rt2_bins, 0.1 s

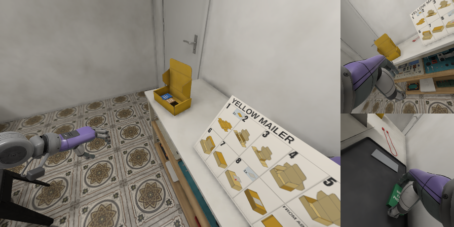R 439 -599 779, 5 -15 -99, 96 26 1, 71, tips 15 4 125, 21 90 125, 4 90 126, -12 89 121. L 429 293 890, 21 -15 -97, -79 55 -26, 56, tips 15 -12 125, 21 -82 125, 4 -83 126, -13 -82 122. Base. Camera 172 7 1313, 74 6 -66, 8 -100 0

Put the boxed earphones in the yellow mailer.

0 128 128 128 128 128 128 118 128 128 128 128 129 128 128 129 128 128 128 128 128 128 128 128 128 128 106 128 128 128 128 128 128 128 128 128 128 128 128 128 128 128
